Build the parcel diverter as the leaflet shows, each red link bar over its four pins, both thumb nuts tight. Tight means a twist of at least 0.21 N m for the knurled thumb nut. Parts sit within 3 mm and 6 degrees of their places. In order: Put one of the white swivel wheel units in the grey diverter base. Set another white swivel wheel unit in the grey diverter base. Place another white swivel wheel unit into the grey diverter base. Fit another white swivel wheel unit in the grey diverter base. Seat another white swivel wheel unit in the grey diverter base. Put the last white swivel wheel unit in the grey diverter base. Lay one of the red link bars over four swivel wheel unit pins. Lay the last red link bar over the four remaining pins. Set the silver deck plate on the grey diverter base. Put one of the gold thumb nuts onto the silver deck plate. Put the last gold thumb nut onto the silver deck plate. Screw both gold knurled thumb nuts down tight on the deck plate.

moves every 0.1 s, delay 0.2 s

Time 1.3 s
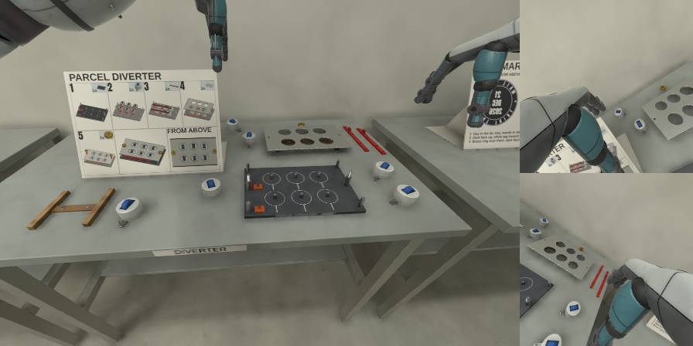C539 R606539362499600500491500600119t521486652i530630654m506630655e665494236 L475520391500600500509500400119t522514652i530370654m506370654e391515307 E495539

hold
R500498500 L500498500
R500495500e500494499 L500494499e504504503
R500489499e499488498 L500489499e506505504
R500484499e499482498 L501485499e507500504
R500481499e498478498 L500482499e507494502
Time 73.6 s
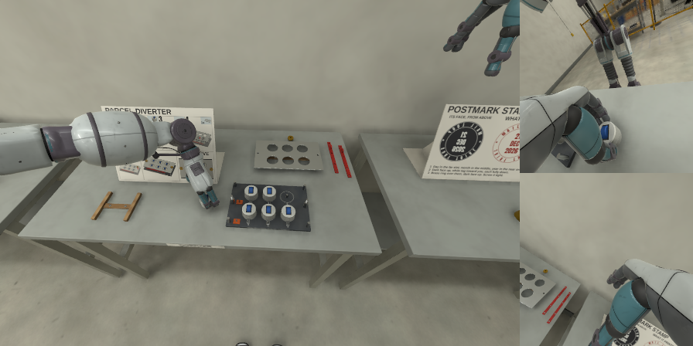C550 R623542377500600500504500600119t521486652i530630654m506630655e656480242 L449656352500600500439500579047t521476653i530408654m506408655e362559306 E503550

Lt503467491i499523495m500512497
Lt504467490i499524494m500513497
Li499524494
Lt504467490i499523494
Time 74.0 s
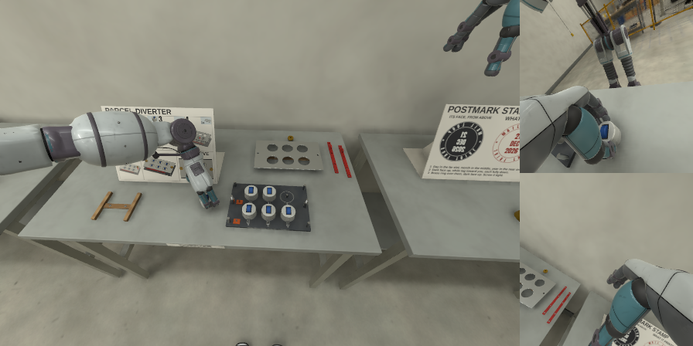C550 R623542377500600500504500600119t521486652i530630654m506630655e656480242 L449656352500600500439500579041t521472653i530410654m506410654e362559306 E503550

Lt504468491m501511497
Lt504470491i499521495m501510497
Lt504471492i499520495
Lt504473493i499519496m501509498
Lt503474493i500518496
Lm500508498
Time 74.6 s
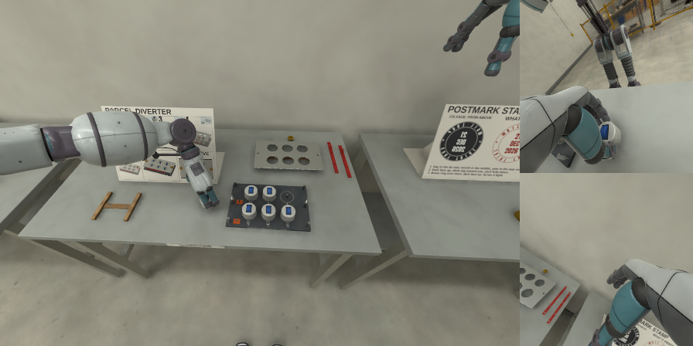C550 R623542377500600500504500600119t521486652i530630654m506630655e656480242 L449656352500600500439500579041t521472653i530410654m506411654e362559306 E503550

Lt503475494i499517496
Lt503476494
hold
L501494500
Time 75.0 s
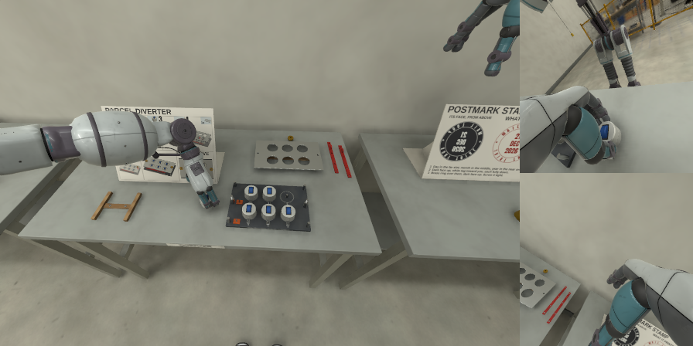C550 R623542377500600500504500600119t521486652i530630654m506630655e656480242 L449656352500600500439500579041t521472653i530410654m505411654e362559306 E503550

L501483500
L501468500500498500500
L503455500500496500500e492480495
L512457500500487500500e491481494
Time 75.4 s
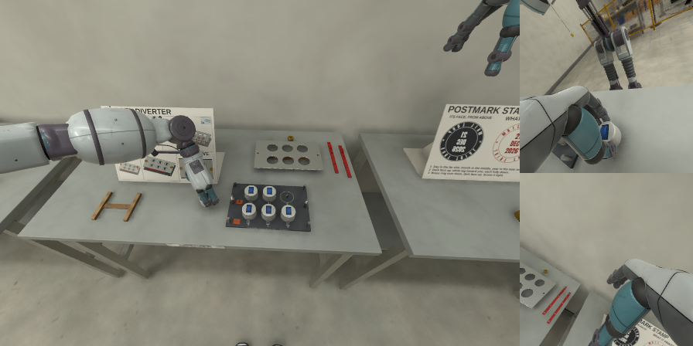C550 R623542377500600500504500600119t521486652i530630654m506630655e656480241 L449652352500600500439500579041t521472653i530410654m505411654e362558305 E503550

L526470501500474500500e492488493
L535487501499464500500e493496492
L539495503499460499500e493497492
L539499503500460499500e494496494
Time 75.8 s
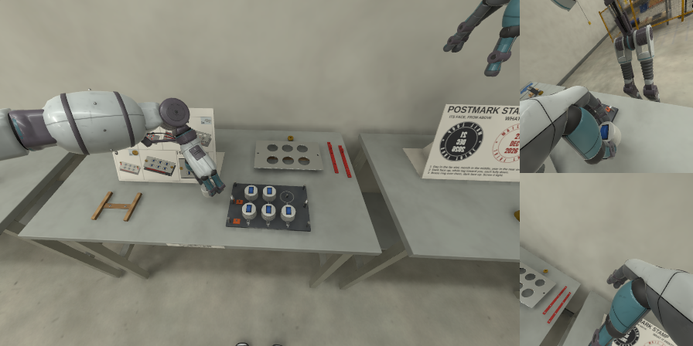C550 R623542377500600500504500600119t521486652i530630654m506630655e656480242 L456637352499600500420499561041t521472653i529410654m505411654e358552303 E503550

L537501501501462499500e496495497
L534499502501465498500e498492499
L530499501501469498500
L528500501501472499500
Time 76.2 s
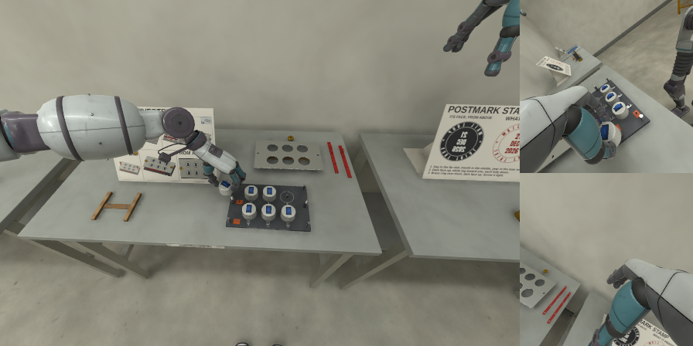C550 R623542377500600500504500600119t521486652i530630654m506630655e656480242 L472636353498600499400498510041t521472653i529410654m505411654e357550302 E503550

L527501501501473499500e506502506
L526500501501474499500e507508507
L525500501501475499500
L526501500501475499500
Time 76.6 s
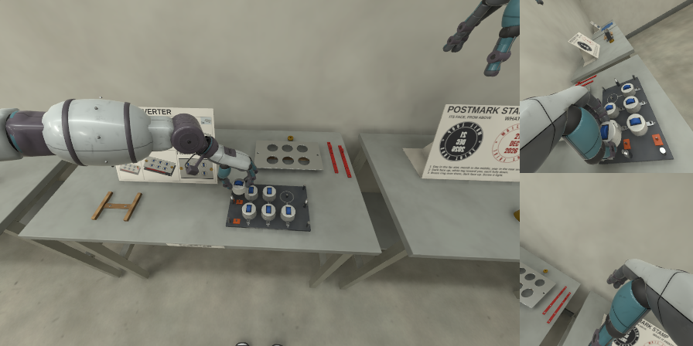C550 R623542378500600500504500600119t521486652i530630654m506630655e656480242 L483636354499600499405499469041t521472653i529410654m505411654e359547305 E503550

L528500502502472500500
L531500502501469500500
L534501502501466500500
L537501503502462500500e545532530
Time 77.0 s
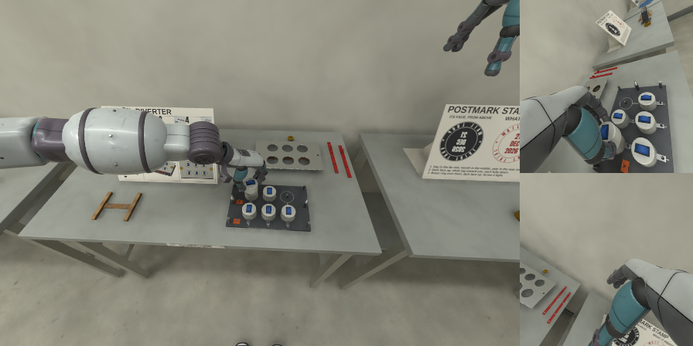C550 R623542377500600500504500600119t521486652i530630654m506630655e656480242 L494636355499600499423499436041t521472653i529410654m505411654e364554309 E503550

L540501502502460500500e558531535
L542500503502459501500e568530537
L542500503501459501500e576530535
L542500502501459501500e582529530
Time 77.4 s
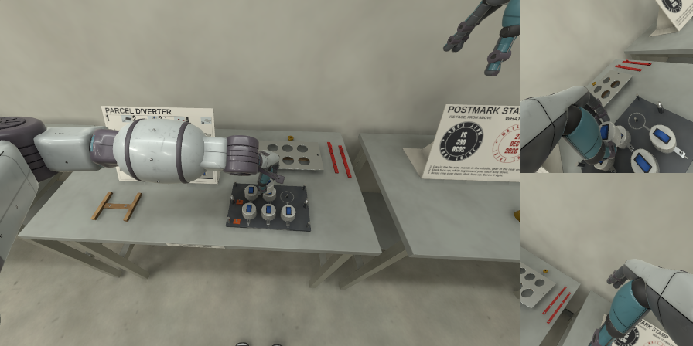C550 R623542377500600500504500600119t521486652i530630654m506630655e656480242 L509636356501600499467499406041t521472653i529410654m505411654e381566321 E503550

L537507501501463502500e576529521
L528520501501473502500e560528510
L517530500501483502500e538525502
L506528500e518518498
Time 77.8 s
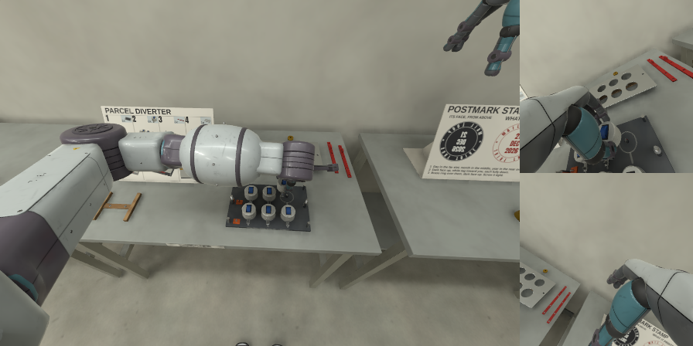C550 R623542378500600500504500600119t521486652i530630654m506630655e655480242 L524638357501600499520499402041t521472653i529410654m505411654e410578332 E503550

L501518500e506510497
Le501504498
hold
L501500500
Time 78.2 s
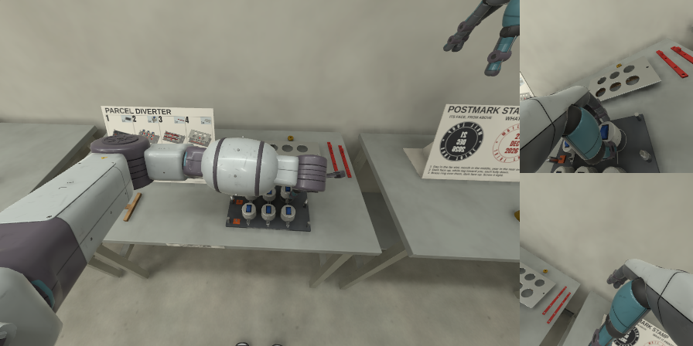C550 R623542377500600500504500600119t521486652i530630654m506630655e656480242 L527648357500600500530500405041t521472653i529410654m505411654e420586332 E503550

hold
hold
hold
L500501501500498500500
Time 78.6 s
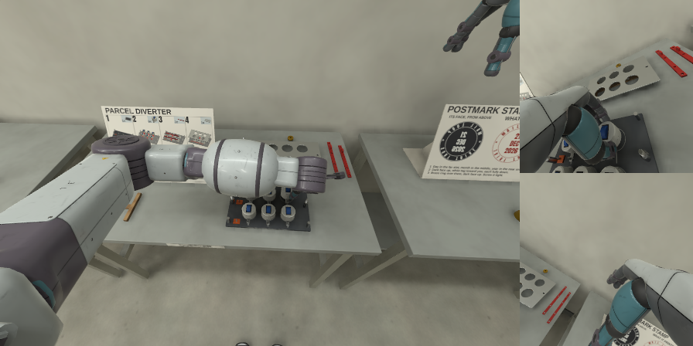C550 R623542378500600500504500600119t521486652i530630654m506630655e655480242 L527648357500600500530500405041t521472653i529410654m505411654e420586332 E503550

L501504501500496500500t502476494i500518496m501509497
L502506500500496500500
L501506500
L500505500
L500506500
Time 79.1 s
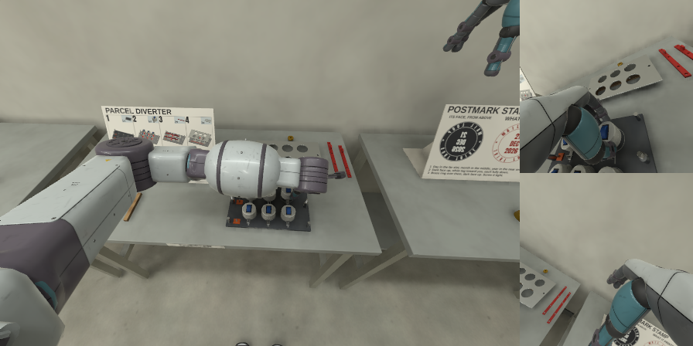C550 R623542378500600500504500600119t521486652i530630654m506630655e656480242 L527649357500600500534500406041t521472653i530410654m505411654e422588332 E503550

L500506500
L500506500
L500505500
L500506500
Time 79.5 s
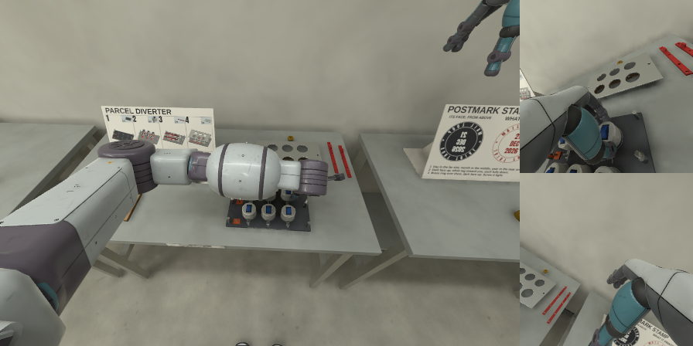C550 R623542378500600500504500600119t521486652i530630654m506630655e656480242 L528652357500600500534500406041t521472653i530410654m506411654e422589331 E503550

hold
L500500500
hold
hold
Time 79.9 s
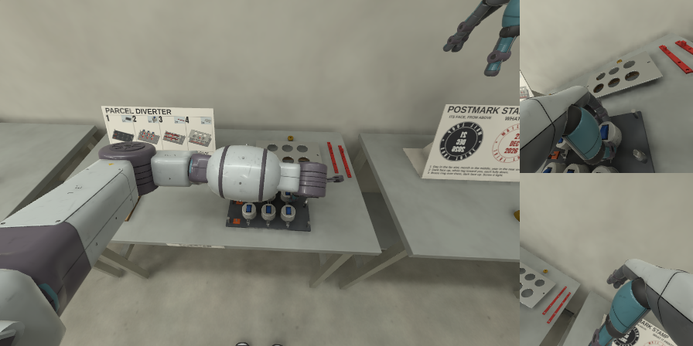C550 R623542378500600501504500600119t521486652i530630654m506630655e656480242 L527653357500600500534500406041t521472653i530411654m506411654e422590331 E503550

hold
L500500500
hold
Lt502478495i499515497m501507498
Lt501491498i499506499m500503499
Lt500501500i500499500m499500500
Lm500499500
hold
Lt501500500i500499500m501499500
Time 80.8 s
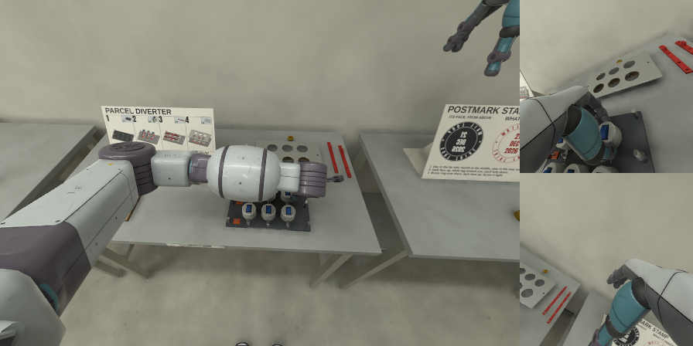C550 R623542378500600500504500600119t521486652i530630654m506630655e656480242 L527653357500600500534500406044t521474653i530409655m505410654e422590331 E503550

Lt500502500i500498500m500498500
Lt500507500i500494500m500494500
Lm500494500
Lt500504500i500497500m500497500
Lt501500500i499500500
L500492500i500501500
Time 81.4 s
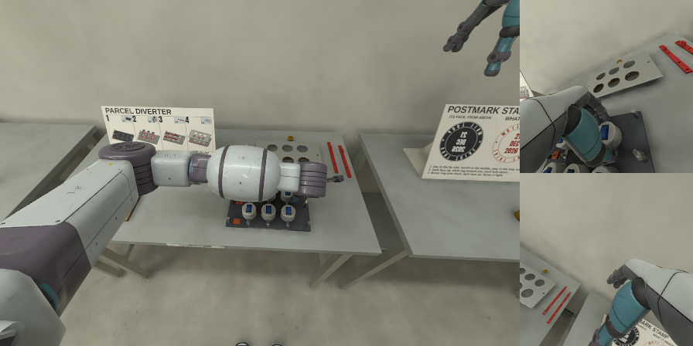C550 R623542378500600500504500600119t521486652i530630654m506630655e656480242 L527653357500600500534500406056t521480653i530404655m506404654e422590331 E503550

L500482500
L500471500
L500465500e499484507
L500469500e499484507
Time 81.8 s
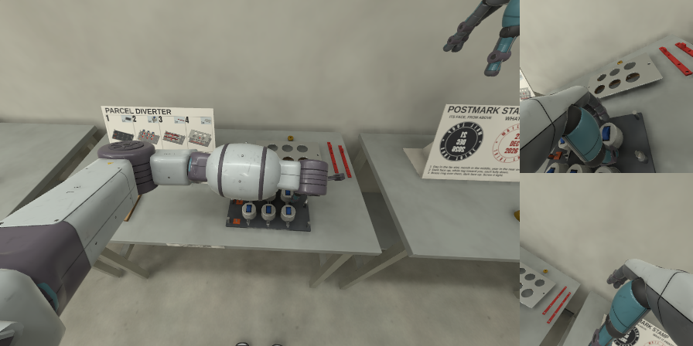C550 R623542377500600500504500600119t521486652i530630654m506630655e656480242 L527650357500600500534500406056t522480653i530404655m506403654e422589331 E503550

L500477500e500488505
L500488499499500500500
hold
hold
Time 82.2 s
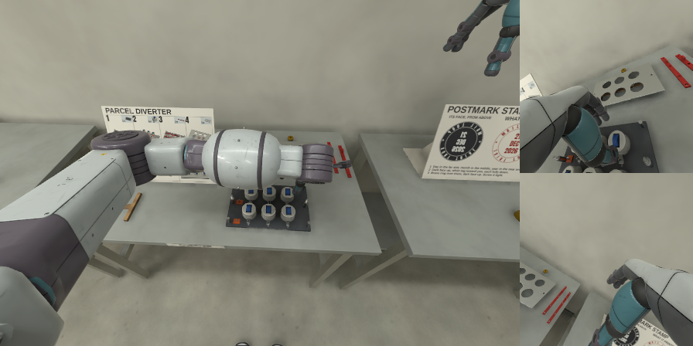C550 R623542378500600500504500600119t521486652i530630654m506630655e656480242 L527638357500600500534500406056t522480653i530404655m506403654e422583334 E503550

hold
hold
Lt500502501i499496501m500503499
Lt500511502i497487502m501519489
Lt500523501i494476500m501535469
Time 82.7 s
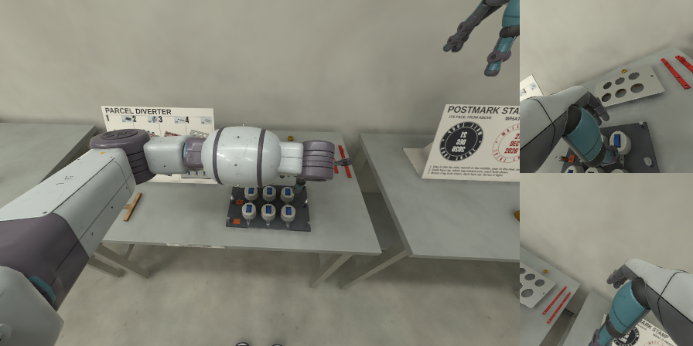C550 R623542378500600500504500600119t521486652i530630654m506630655e656480242 L527636357500600500534500406056t522480653i530404655m506404654e422583334 E503550

Lt500525499i493476498m502535449
Lt500521496i495482496m501520457
Lt500511497m501503477
Lm501501490
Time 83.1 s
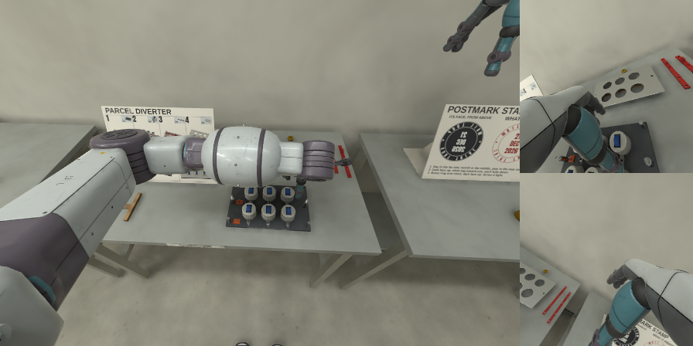C550 R623542378500600500504500600119t521486652i530630654m506630655e656480242 L527636357500600500534500406076t521506654i523376655m507444609e422583334 E503550

hold
Lt500499501i499501500
L505500506500501500500t500490501i499504500m500500499
L512500515500502500500t500487502i500506500
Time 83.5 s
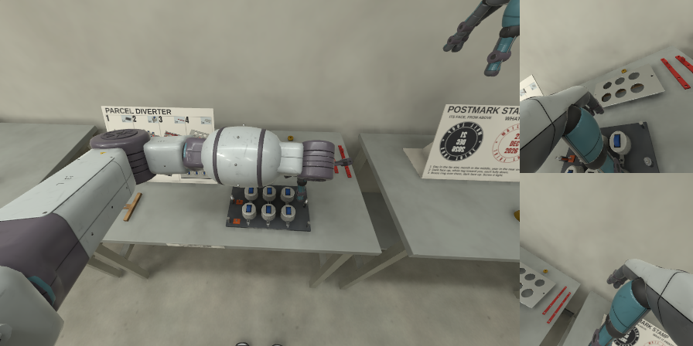C550 R623542378500600500504500600119t521486652i530630654m506630655e656480242 L528636357500600500534500406082t521513652i522376654m508446593e422583334 E503550

L523500527500504500500t500487501i500506499
L532500538500506500500t500489500i500503498e525490508
L538500546500507500500t500490500i500502498e530487510
L541499549501507499500t500490500i500504499e534487509
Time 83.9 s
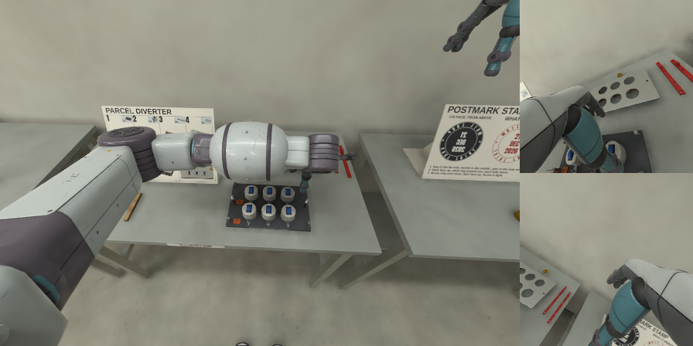C550 R623542378500600500504500600119t521486652i530630654m506630655e656480242 L534637365500600499530499405062t521499654i521387656m508446593e426582335 E503550

L542500549501508499500t500490500i500507500e536490507
L541498550501508499500t500490500i500509500e538490505
L541499550501508499500t500491500i500510500e540491503
L542499551502508498500t500491500i500511500e542491502
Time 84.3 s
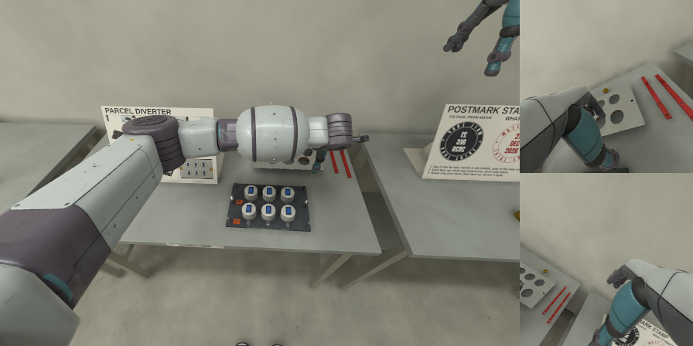C550 R623542378500600500504500600119t521486652i530630654m506630655e656480242 L550637385499600498520499402046t521486654i522394655m508446593e440577339 E503550

L542500551502508498500t500492500i500511500e545491500
L542500550502508499500t500491500i501510500e549492497
L541499549502508499500t500497500i500506500e553492494
L540499547502508499500t500497500i501506500e557491490
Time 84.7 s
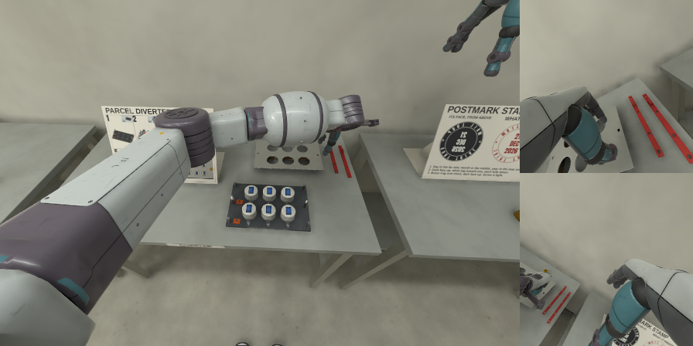C550 R623542378500600500504500600119t521486652i530630654m506630655e656480242 L567637406499600498509498400028t521475654i522407655m508446593e459573340 E503550

L535506542502506498500t500499499i500503499e556495486
L527521531502505498500t501489498i502511498m500500498e551503483
L516532519502503499500t500498500i500501500m500500501
L507530509t500496499i500504499m500500499
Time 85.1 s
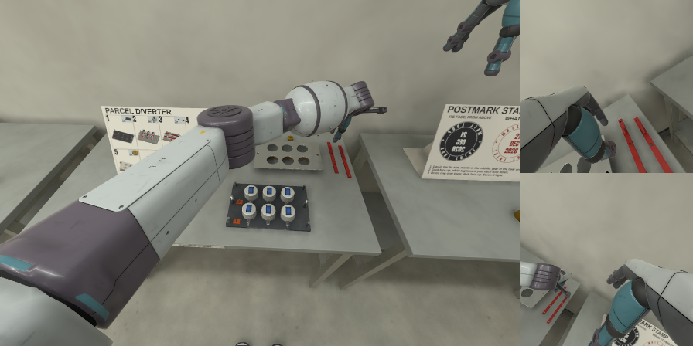C550 R623542378500600500504500600119t521486652i530630654m506630655e655480242 L582638425500600498499498400020t521471653i523414654m508446593e483569336 E503550

L502519504t499503501i499496501m500500501
L499510501
L499503500
Lt500501500
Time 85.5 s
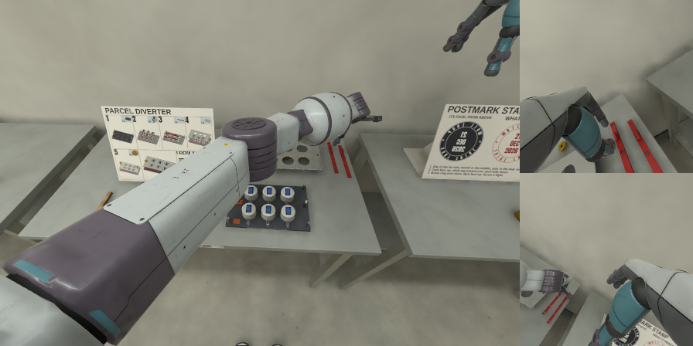C550 R623542378500600500504500600119t521486652i530630654m506630655e655480242 L585649428500600499497498400016t521467653i523416654m509446592e496572330 E503550

hold
hold
L501510503501501500500
L501520505501502500500
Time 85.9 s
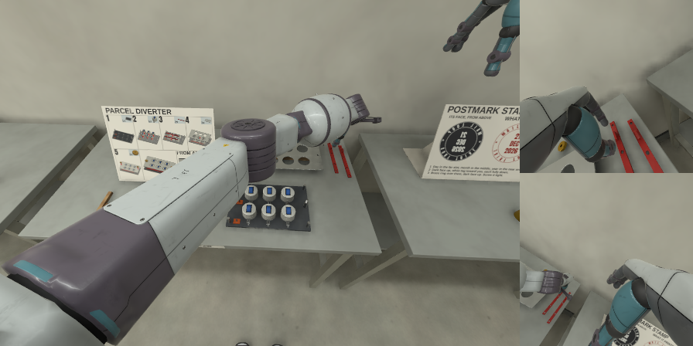C550 R623542378500600500504500600119t521486652i530630654m506630655e656480242 L585649428500600499497499400018t521469653i523415655m509446593e495573330 E503550

L501525504500502500500
L502520502
L501512501
hold
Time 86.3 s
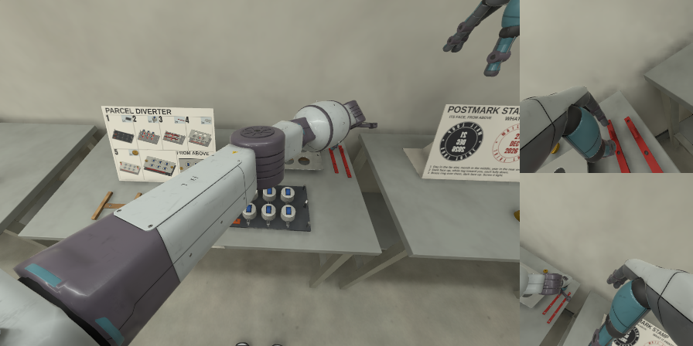C550 R623542378500600500504500600119t521486652i530630654m506630655e656480242 L585656429500600499495499400018t521469653i523415655m509446593e500575327 E503550

hold
hold
hold
L500503500
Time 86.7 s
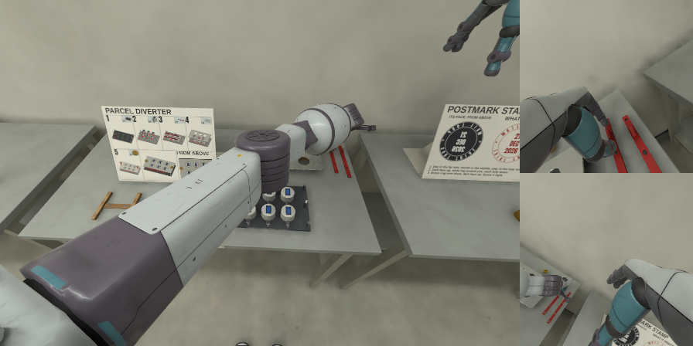C550 R623542378500600501504500600119t521486652i530630654m506630655e656480242 L586658430500600500495500400018t521469653i523415655m509446593e503576325 E503550

L500505500
L500506499
L500500500
hold
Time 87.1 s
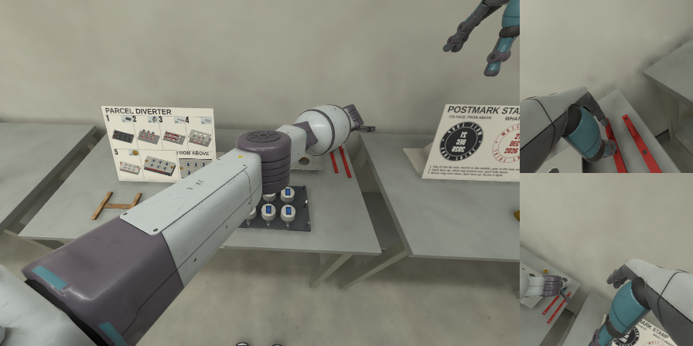C550 R623542378500600500504500600119t521486652i530630654m506630655e656480242 L586659430500600500495500400018t521469653i523415655m509446593e503577325 E503550

hold
hold
hold
hold
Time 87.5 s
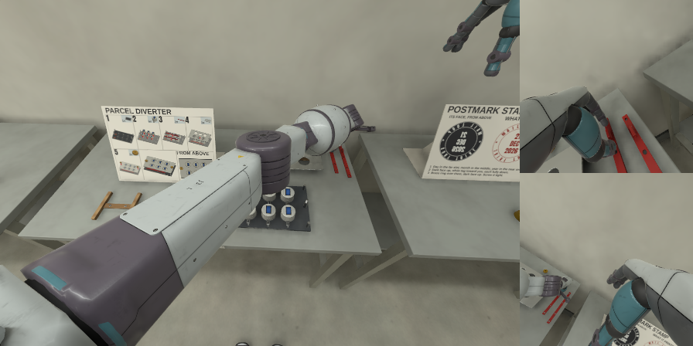C550 R623542378500600500504500600119t521486652i530630654m506630655e656480242 L586659430500600500495500400018t521469653i523415655m509446593e503577325 E503550

Lt500499500i500501500
Lt500495500i500505500
Lt500492500i501508500
Lt500490500i501510500
Lt500496500i501506500
Lt500501500i501506500
Lt501497499i501504499m500500499
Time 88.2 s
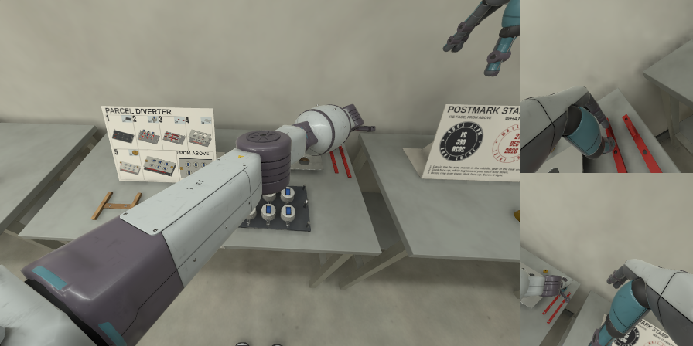C550 R623542378500600500504500600119t521486652i530630654m506630655e656480242 L586659430500600500495500400007t521462653i523422655m509446593e503577325 E503550

Lt501492498i501507498m500500496
Lt501487496i501510496
Lm500500496
Lt501487497i502511497m500500496
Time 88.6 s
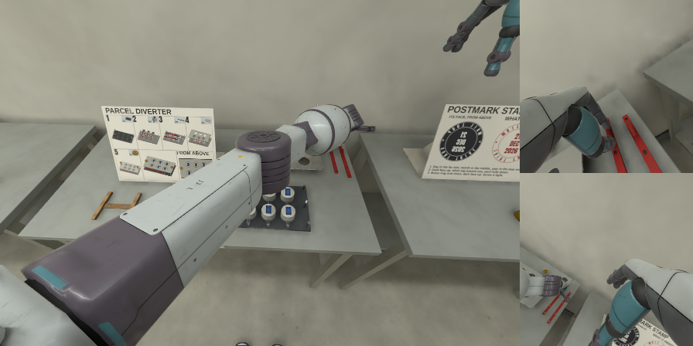C550 R623542378500600500504500600119t521486652i530630654m506630655e656480242 L586659430500600500495500400006t521462653i524425655m509446591e503577325 E503550

Lm500500496
Lm500500496
L500500499
L500490499m500500496
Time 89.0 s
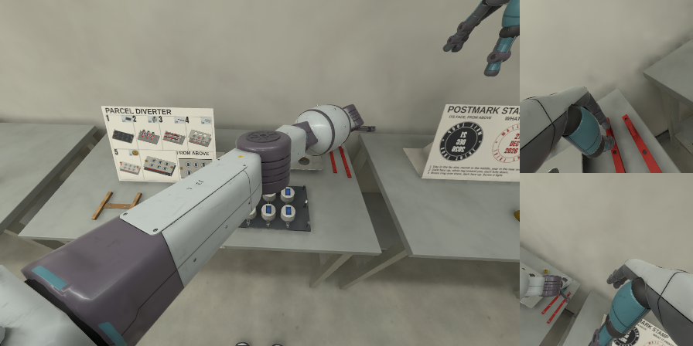C550 R623542378500600500504500600119t521486652i530630654m506630655e656480242 L586659430500600500495500400004t521460653i524425655m509445586e503577325 E503550

L500478500
L498460499m500500496
L496449495500501500500
L488456488500506500500m500499498e451487524
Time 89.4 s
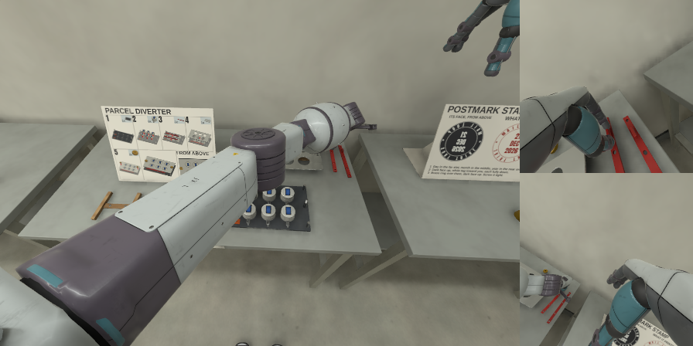C550 R623542377500600500504500600119t521486652i530630654m506630655e656480242 L585655429500600500495500400004t521460653i524425655m509445581e499576327 E503550

L481473478499512500500e439495523
L474488472498516500500e433502519
L468492465498520500500e426505514
L462495457499525500500e419506509
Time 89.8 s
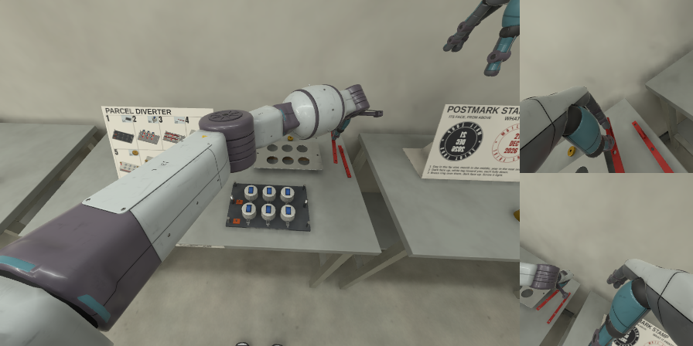C550 R623542378499600501504499600119t521486652i530630654m506630655e656480242 L582639425500600501487501401005t521460653i524425655m509445578e480571336 E503550

L457499450498529500500e416506504
L455500448498530500500e421504499
L456500449498529500500e426500494
L457501449498529500500t503489497e432498491
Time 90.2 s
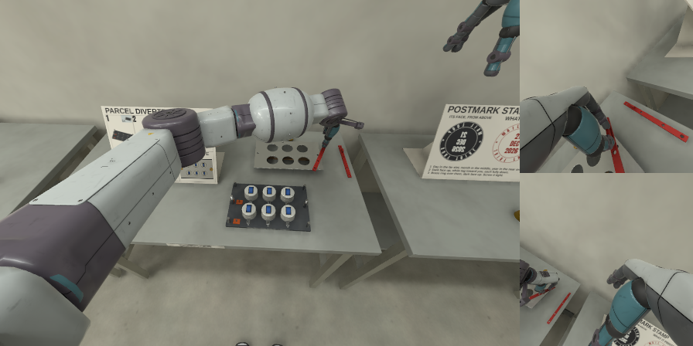C550 R623542378499600501504500600119t521486652i530630654m506630655e656480242 L567636408500600502455502411005t521460653i524425655m509444578e448573340 E503550

L457502449497530500500e437495489
L456502449497530501500
L456500450498529501500
L456501450498529500500
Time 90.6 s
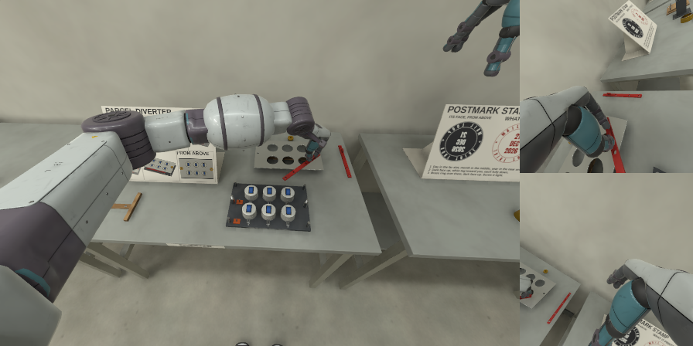C550 R623542378499600501504500600119t521486652i530630654m506630655e656480242 L550636387500600502423501436005t522460653i524425655m509444578e419573337 E503550

L456501449497530500500
L457501450497530500500e457490482
L461503454498527500500
L465508460498523501500
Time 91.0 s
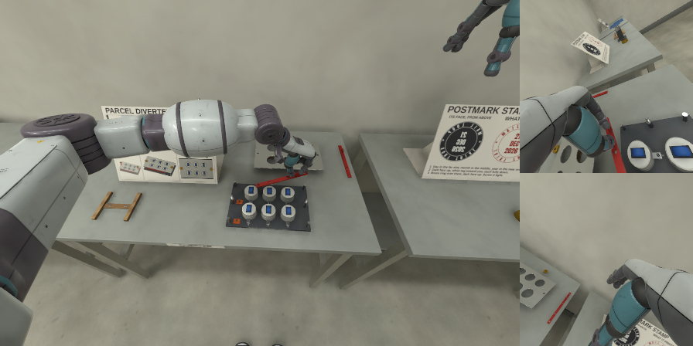C550 R623542378499600501504499600119t521486652i530630654m506630655e656480242 L532636366500600502404501473005t522460653i524425655m509444578e397570329 E503550

L477515473498516501500
L490520488
L499517497
L501508501498501501500
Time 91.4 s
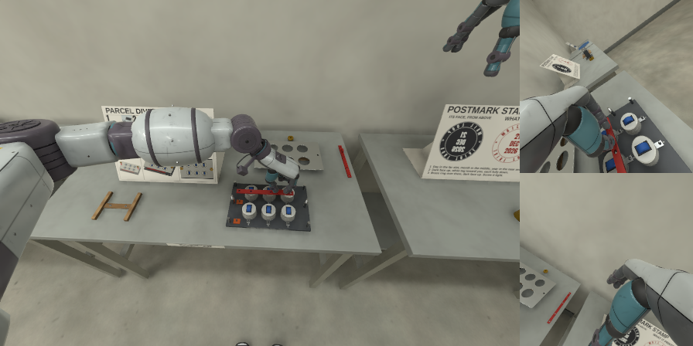C550 R623542378499600501504499600119t521486652i530630654m506630655e656480242 L518639350500600502400500505005t522460653i524425655m509444578e385570322 E503550

L500501501
hold
hold
hold
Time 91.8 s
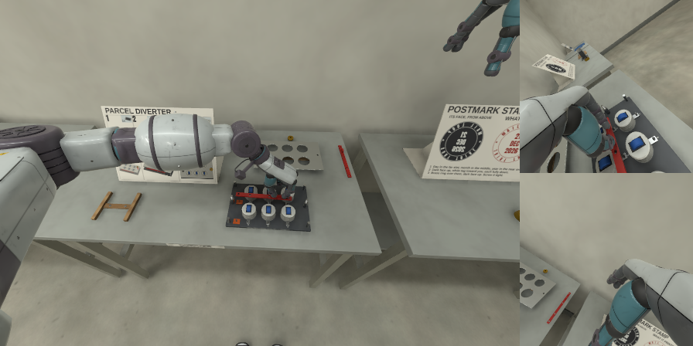C550 R623542378500600500504500600119t521486652i530630654m506630655e656480242 L517643349500600500400500507005t522460653i524425655m509444578e385572322 E503550

L501508501500498501500
L501516502500496501500
L501518501e502505500
L500514501
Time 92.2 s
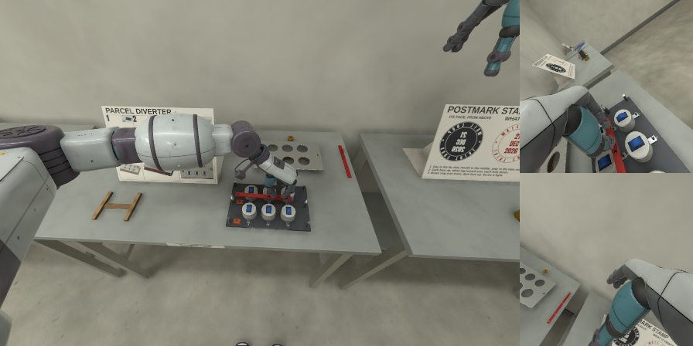C550 R623542378500600501504499600119t521486652i530630654m506630655e656480242 L518644349499600500400499506005t522460653i524425655m509444578e386572322 E503550

L500507501501500500500
hold
hold
hold
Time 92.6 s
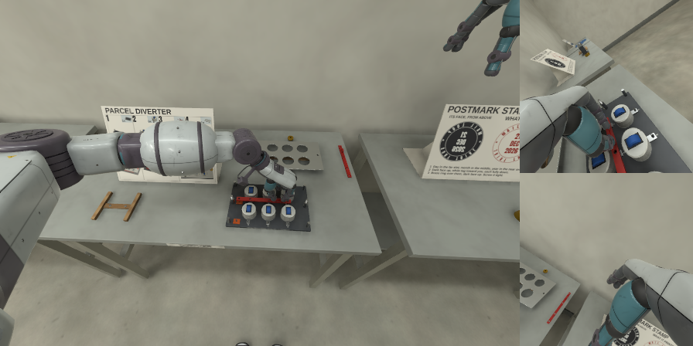C550 R623542378500600500504500600119t521486652i530630654m506630655e656480242 L518650349499600500400499504005t522460653i524425655m509444578e386574322 E503550

L500501500
L500502500
L500504500
L500505500
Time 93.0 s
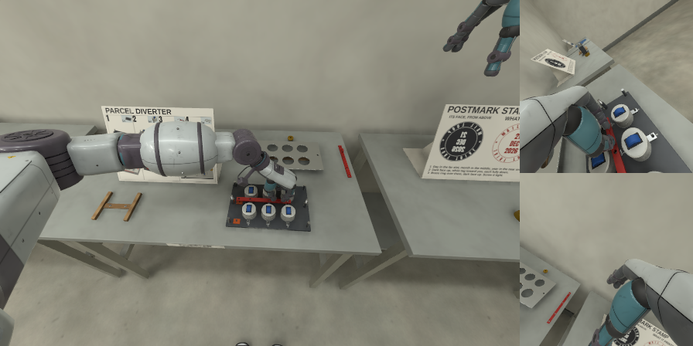C550 R623542378500600500504500600119t521486652i530630654m506630655e656480242 L518650349499600500400499504005t522460653i524425655m509444578e386574322 E503550

L500506500
L500506500
L500506499
L500506499
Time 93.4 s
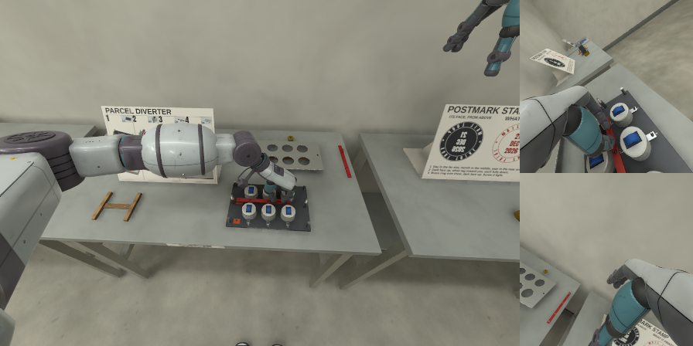C550 R623542378500600500504500600119t521486652i530630654m506630655e656480242 L518652349499600500400499504005t522460653i524425655m509444578e387575322 E503550

L500506500
hold
L500500500
hold
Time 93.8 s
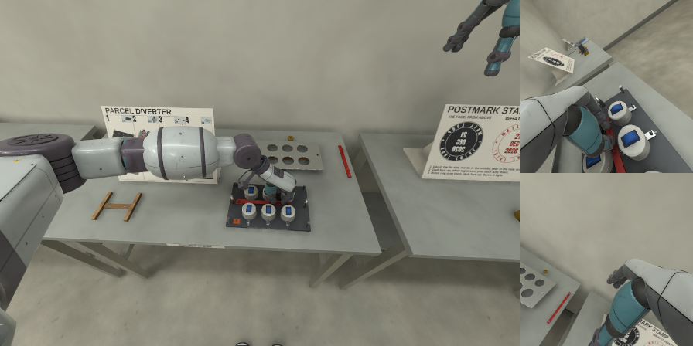C550 R623542378500600500504500600119t521486652i530630654m506630655e656480242 L518655349499600500400499504005t522460653i524425655m509444578e387577321 E503550

hold
hold
hold
hold
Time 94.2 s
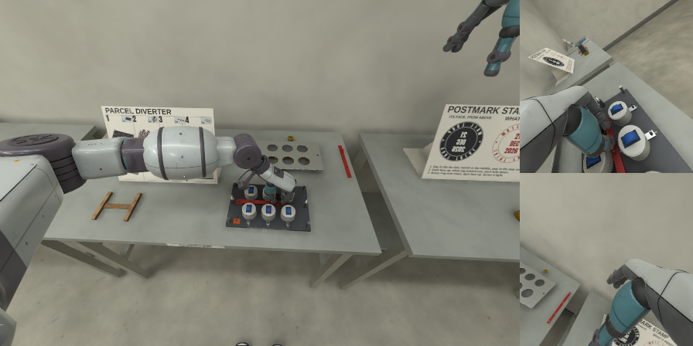C550 R623542378500600500504500600119t521486652i530630654m506630655e656480242 L518654349499600500400499504005t522460653i524425655m509444578e387577321 E503550

L499500500t501492498i501507498
Lt500498500i500502500
Lt500501500i500499500
hold
Lt500501500i500499500
